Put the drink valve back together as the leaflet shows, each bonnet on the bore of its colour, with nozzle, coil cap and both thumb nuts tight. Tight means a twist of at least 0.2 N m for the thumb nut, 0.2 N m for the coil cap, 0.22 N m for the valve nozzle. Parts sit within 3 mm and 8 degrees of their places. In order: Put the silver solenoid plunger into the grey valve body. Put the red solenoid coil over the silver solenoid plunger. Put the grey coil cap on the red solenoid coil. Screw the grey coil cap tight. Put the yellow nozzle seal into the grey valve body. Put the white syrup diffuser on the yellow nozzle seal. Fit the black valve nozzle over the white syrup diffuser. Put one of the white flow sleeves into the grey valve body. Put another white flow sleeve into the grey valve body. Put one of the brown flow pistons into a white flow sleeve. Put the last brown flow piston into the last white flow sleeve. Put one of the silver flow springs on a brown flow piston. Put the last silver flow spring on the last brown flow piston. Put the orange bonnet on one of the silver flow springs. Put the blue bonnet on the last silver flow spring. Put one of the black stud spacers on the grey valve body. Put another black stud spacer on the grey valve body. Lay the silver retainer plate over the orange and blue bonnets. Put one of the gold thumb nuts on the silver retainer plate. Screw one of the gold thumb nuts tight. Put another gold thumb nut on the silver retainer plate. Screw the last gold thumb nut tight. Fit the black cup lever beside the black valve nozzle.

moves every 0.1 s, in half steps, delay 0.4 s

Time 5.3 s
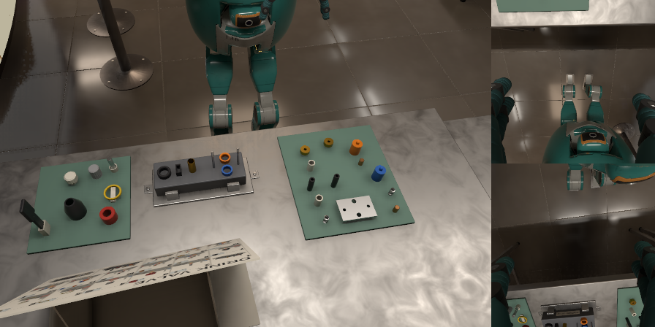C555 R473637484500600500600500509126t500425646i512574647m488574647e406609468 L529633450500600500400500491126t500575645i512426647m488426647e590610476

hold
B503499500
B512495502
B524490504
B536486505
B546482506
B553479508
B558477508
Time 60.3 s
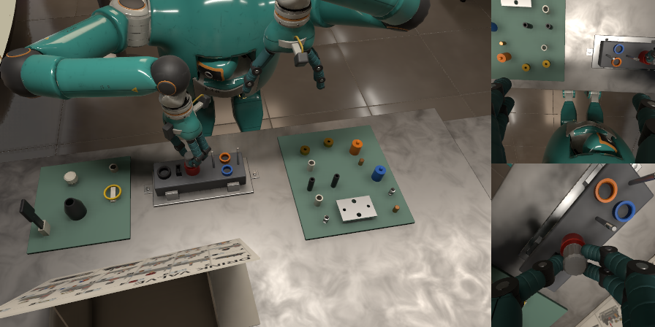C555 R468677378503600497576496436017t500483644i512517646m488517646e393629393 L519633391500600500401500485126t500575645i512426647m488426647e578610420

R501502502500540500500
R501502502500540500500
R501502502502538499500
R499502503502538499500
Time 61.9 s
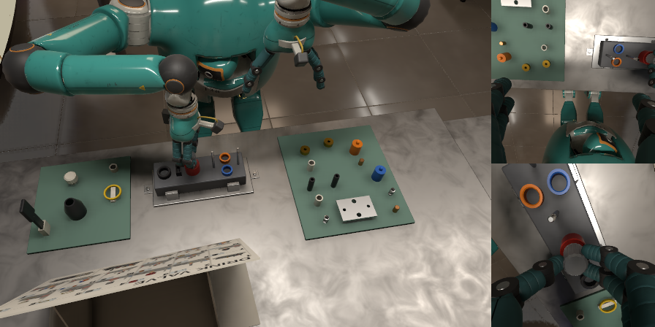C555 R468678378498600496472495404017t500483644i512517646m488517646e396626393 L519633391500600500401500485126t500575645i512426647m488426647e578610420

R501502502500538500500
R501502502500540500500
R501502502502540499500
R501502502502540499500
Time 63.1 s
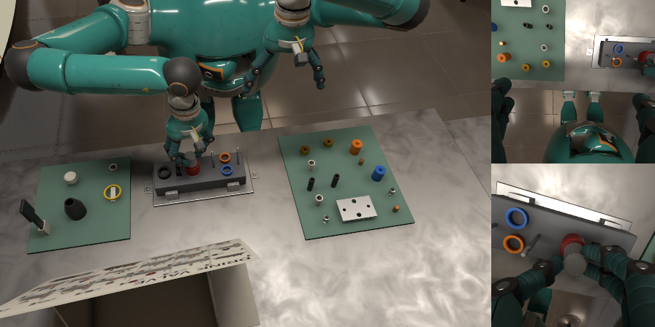C555 R469678378496600498409496460017t500483644i512517646m488517646e398624393 L519633391500600500401500485126t500575645i512426647m488426647e578610420

R500500500
hold
hold
hold
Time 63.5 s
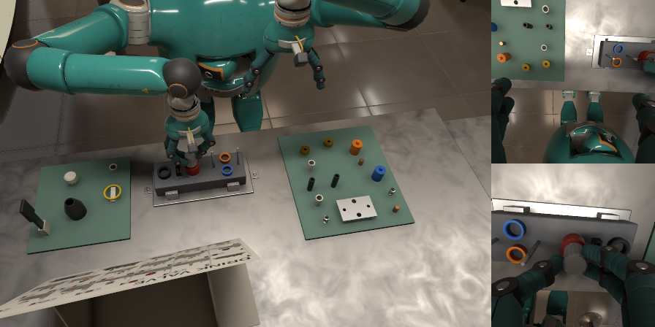C555 R469678378496600499404496471017t500483644i512517646m488517646e398624393 L519633391500600500401500485126t500575645i512426647m488426647e578610420

R500500500
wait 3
Rt500511497i500490497m500490497
Rt500505499i500496499m500496499
Rt500499500i500501500m500501500
Rt500498499i500502500m500502500
Rt500497500i500503500m500503500
Rt500497500i500503500m500503500
Rt500498500
Ri500502500m500502500
Rt500498500
R500500500501500497500i500501500m500501500
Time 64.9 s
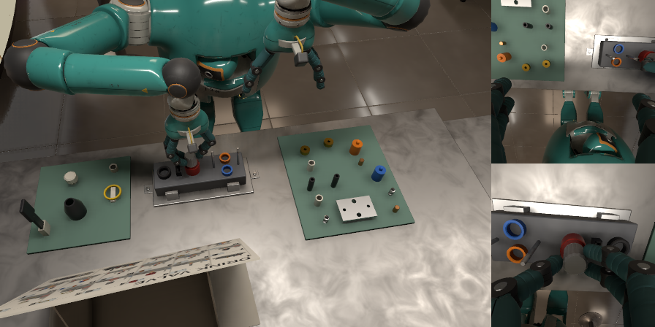C555 R469677378496600499404496471023t500480645i512520647m488520646e398624393 L519633391500600500401500485126t500575645i512426647m488426647e578610420

R498502501501498493500i500501500m500501500
R498502501501484493500
R498502501501462497500t500499501
R499500503500436500500
R499500503500414500500
R499500503501402502500
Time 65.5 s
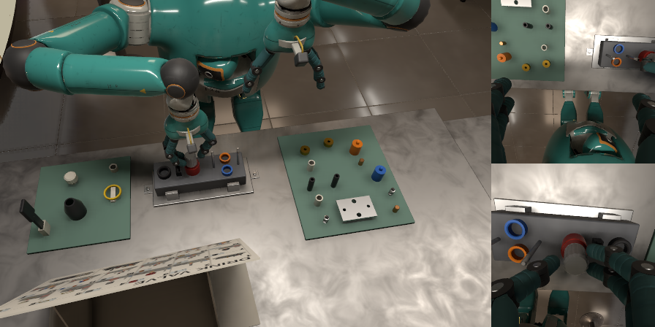C555 R469678378499600500404499470028t500477645i512522647m488522647e396624393 L519633391500600500401500485126t500575645i512426647m488426647e578610420

R498500501500400500500e501508497
R498500501500400500500e499508498
R498500501500402500500e499510498
R498502501500402500500e500516496
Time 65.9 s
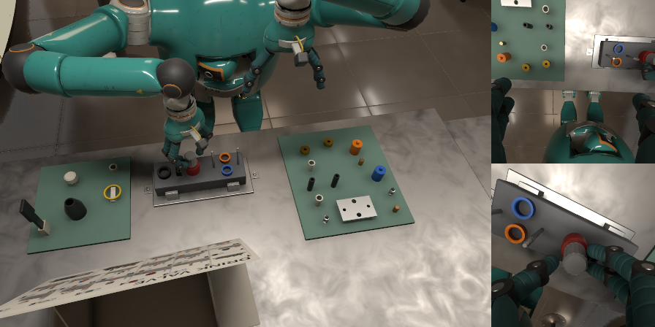C555 R468678379500600500433500426030t500476646i512523647m488523647e395628392 L519633391500600500401500485126t500575645i512426647m488426647e578610420

R499498498500400500500e501510497
R499500498500400500500
R497504499501400502500
R499496498500400500500
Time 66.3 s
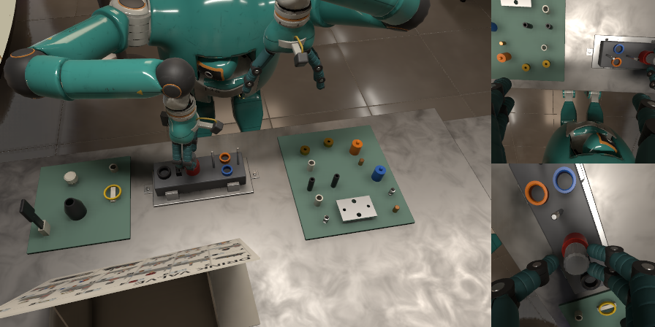C555 R468678379500600500492500400030t500476646i512523647m488523647e395629392 L519633391500600500401500485126t500575645i512426647m488426647e578610420

R499500498500400500500
R499500498500400500500e499508498
R499502498500402500500e500506500
R499500498500402500500
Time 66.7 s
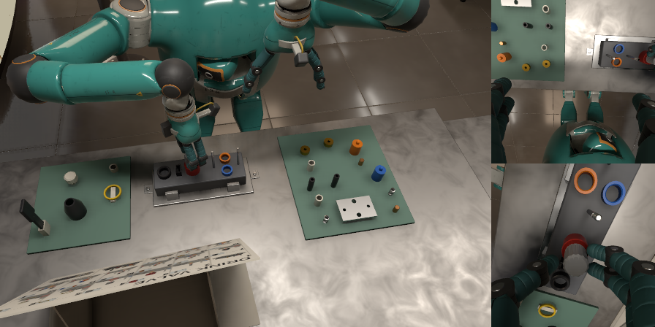C555 R468678379500600500569500428030t500476646i512523647m488523647e395633391 L519633391500600500401500485126t500575645i512426647m488426647e578610420

R499500498500400500500
R499504498500400500500
R501500497500400500500
R502500499500400500500e504498498
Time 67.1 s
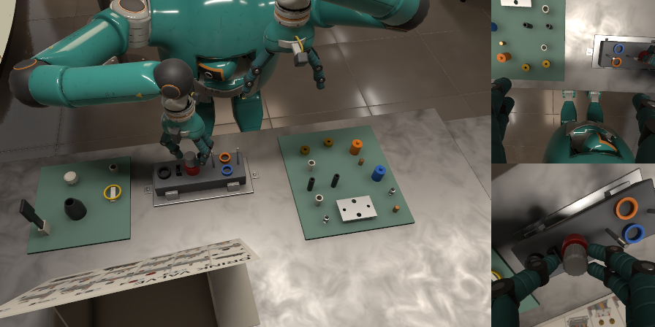C555 R467678378500600500599500484030t500476646i512523647m488523647e395634391 L519633391500600500401500485126t500575645i512426647m488426647e578610420

R502500499500400500500e499484503
R502498499498400501500e501490502
R502496499497400499500e500500500
R503504501500402500500e503512496
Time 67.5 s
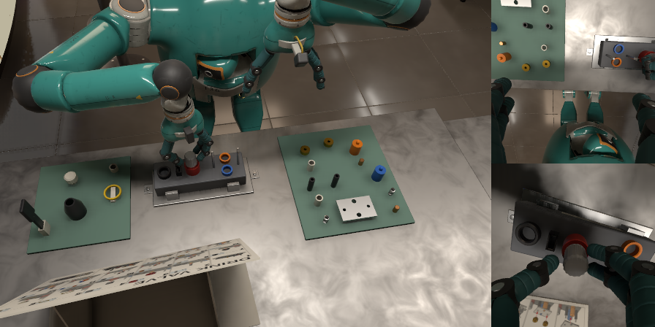C555 R468678378500600500577500564030t500476646i512523647m488523647e396637390 L519633391500600500401500485126t500575645i512426647m488426647e578610420

R502500499501402502500e505504497
R502496499500400500500e501488502
R501500502500400500500e496494502
R501502502500400500500e499506498
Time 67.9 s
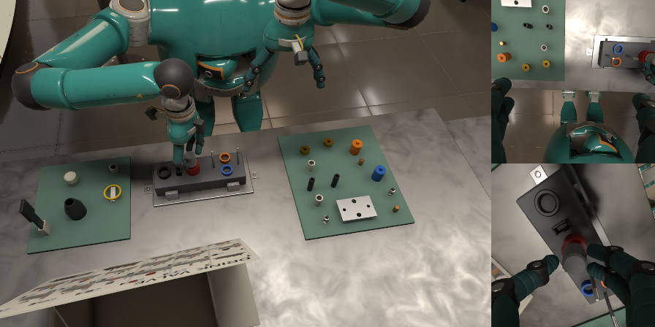C555 R468678378500600499522501597030t500476646i512523647m488523647e396636390 L519633391500600500401500485126t500575645i512426647m488426647e578609420

R503498501500402500500e504508498 Le501496502
R501500502500418500500
R501500502500438500500
R500504500500464500500
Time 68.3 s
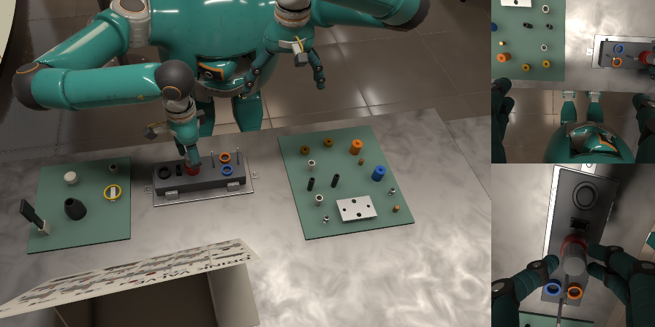C555 R468678378500600500443500582030t500476646i512523647m488523647e396636390 L519633391500600500401500485126t500575645i512426647m488426647e578611420

R502498499500486500500
R500500500
hold
Rt500503500i500497500m500498500
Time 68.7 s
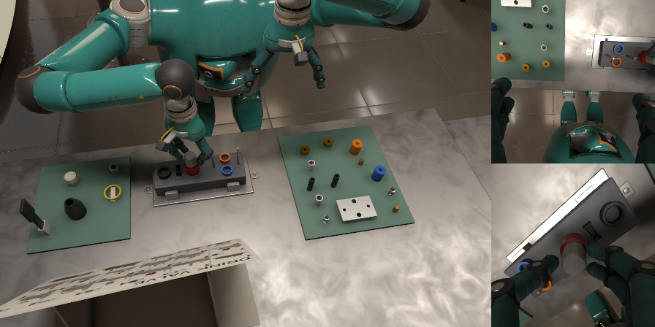C555 R468678378500600500410500543030t500476646i512523647m488523647e397638389 L519633391500600500401500485126t500575645i512426647m488426647e578610420

Rt500506500i500495500m500495500
Rt500506500i500495500
Rt500506500i500495500m500495500
Rt500501500i500495500m500495500
Rt500503499i500498500m500499500
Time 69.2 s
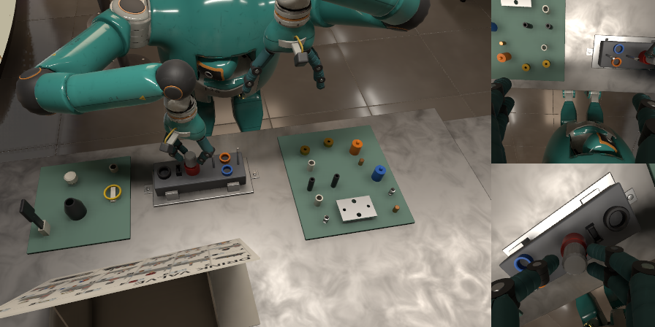C555 R468678378500600500407500537029t500476646i512522647m488522647e397638389 L519633391500600500401500485126t500575645i512426647m488426647e578610420

Rt500509497i500494498m500495498
Rt500515494i500490496m500491496
Rt500517493i500488495m500489496
hold
Rt500516493i500488495m500489496
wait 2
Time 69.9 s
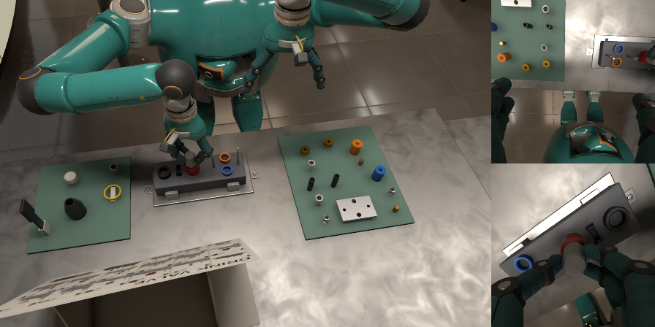C555 R469678378500600500407500537017t500483645i512517647m488517646e397638389 L519633391500600500401500485126t500575645i512426647m488426647e578610420

R498500501500526500500
R499500498500554500500
R499500498500564500500
R499500498500564500500e497488504
R497500499500564500500
R497500499500564500500
R497500499500562500500
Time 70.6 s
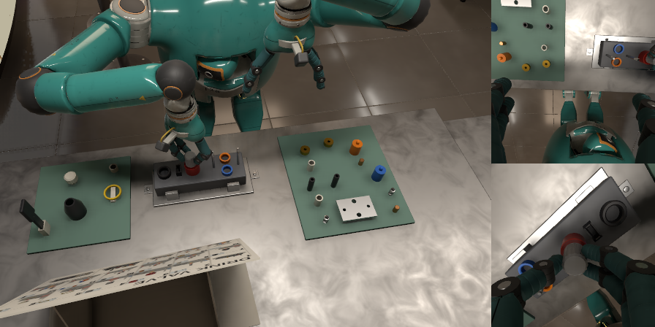C555 R469678378500600501419500559017t500483645i512517646m488517646e397638389 L519633391500600500401500485126t500575645i512426647m488426647e578610420

R497500499500562500500
R498500501500564500500
R498500501500564500500e497486504
R497500499500564500500
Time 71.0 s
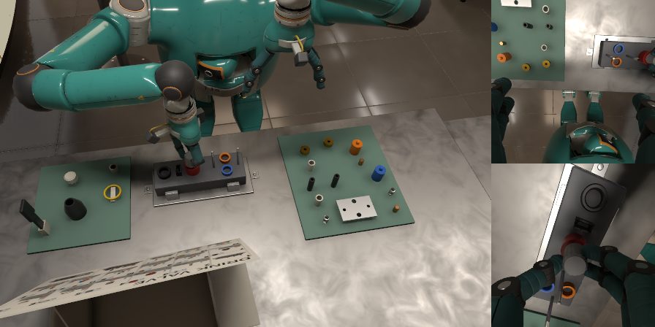C555 R468678378500600500456500590017t500483645i512517646m488517646e396636390 L519633391500600500401500485126t500575645i512426647m488426647e579609420

R496498502500562500500
R496500502500562500500
R498500501500564500500
R496500502501564502500
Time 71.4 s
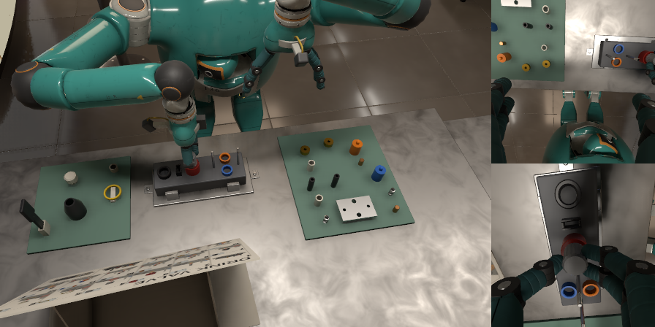C555 R468678378501600500496500600017t500483645i512517646m488517646e396635390 L519633391500600500401500485126t500575645i512426647m488426647e579609420

R496500502501562502500e497488504 Le500502500
R496500502500562500500e497488504
R496500502500564500500e497492504
R497500504500564500500e497492504
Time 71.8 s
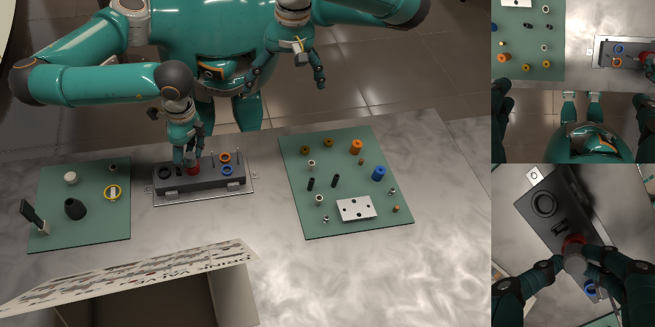C555 R468678378501600500548500588017t500483645i512517646m488517646e395633391 L519633391500600500401500485126t500575645i512426647m488426647e579609420

R497500504500564500500e497492504
R497500504500562500500e499492503
R497500504500562500500e499492503
R499500503500564500500e499492503
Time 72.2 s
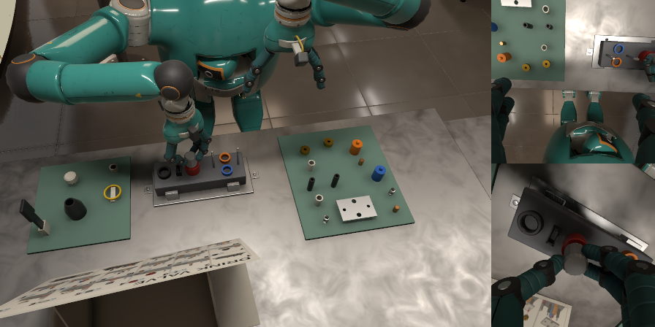C555 R468678378500600500583500556017t500483645i512517646m488517646e395631392 L519633391500600500401500485126t500575645i512426647m488426647e579609420

R499500503500564500500e501494502
R500500504500562500500e501492502
R500500504500562500500e501492502
R500500504502564499500e502490504
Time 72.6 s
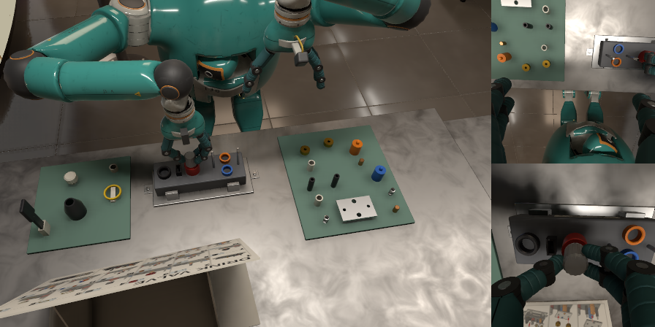C555 R468678378500600499598500518017t500483645i512517646m488517646e394629392 L519633391500600500401500485126t500575645i512426647m488426647e578609420

R500500504502564499500e501494502
R500500504500562500500e501492502
R502500504500562500500e502486504
R502500504500564500500
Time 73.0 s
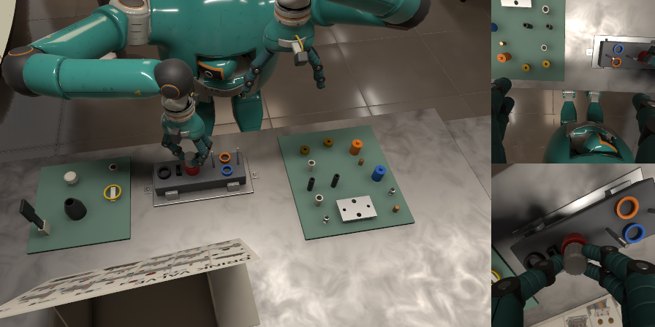C555 R467678378500600499594500465017t500483645i512517646m488517646e394627393 L519633391500600500401500485126t500575645i512426647m488426647e578610420

R501500502500564500500t500515495i500487496m500487496
R501500502502562499500
R501500502502562499500
R503500501500564500500
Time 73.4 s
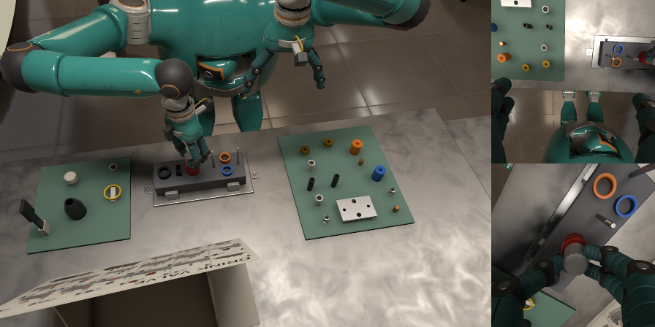C555 R468678378500600499567500426017t500484645i512518646m488517646e395625393 L519634391500600500401500485126t500575645i512426647m488426647e578610420

R503500501500564500500
R503502501500564500500e502486504
R503502501500564500500
R503502501500564500500
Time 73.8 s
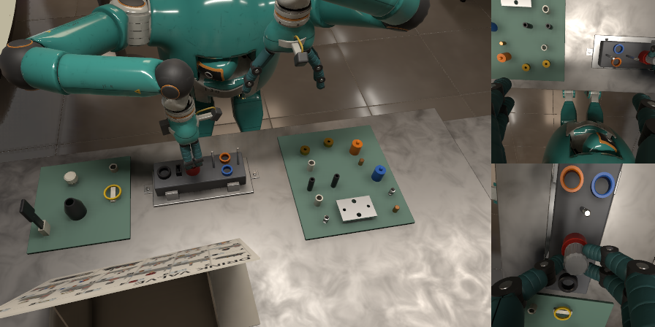C555 R468678379500600500532500405017t500484646i512518647m488517647e395625394 L519633391500600500401500485126t500575645i512426647m488426647e578610420

R502502499500562500500
R502502499500562500500
R502502499500564500500
R502502499500564500500e502488504
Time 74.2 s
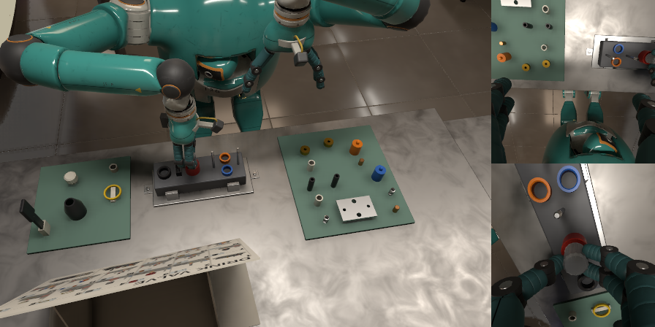C555 R468678379500600500478500402017t500484646i512518647m488517647e395622394 L519633391500600500401500485126t500575645i512426647m488426647e578610420

R502502499500564500500e503486505
R502502499500564500500
R502502499500564500500
R499502498500562500500
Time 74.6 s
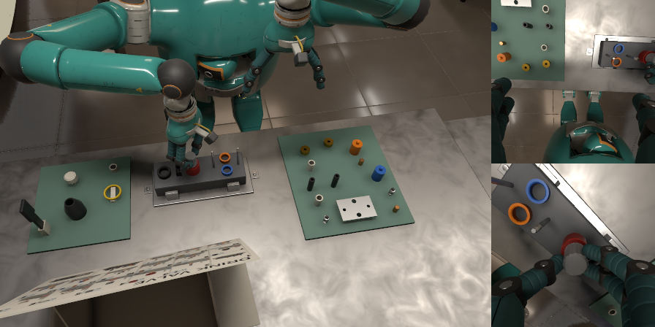C555 R468678379500600500441500419017t500484646i512518647m488517647e395621395 L519633391500600500401500485126t500575645i512426647m488426647e578610420

R499502498500558500500
R500502500500538500500
R500502500
hold
